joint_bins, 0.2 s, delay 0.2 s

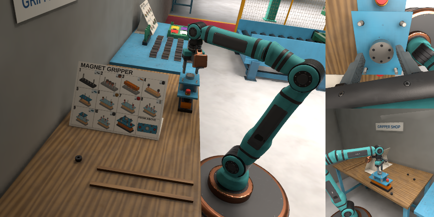R joints 41 -19 109 0 90 -137, 360 -262 187, 0 -1 -100, -100 -10 0, 61. Base. Camera 623 1075 745, -9 -85 -52, -99 4 11

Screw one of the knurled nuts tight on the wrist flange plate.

131 144 114 128 127 124 141 128 128 128
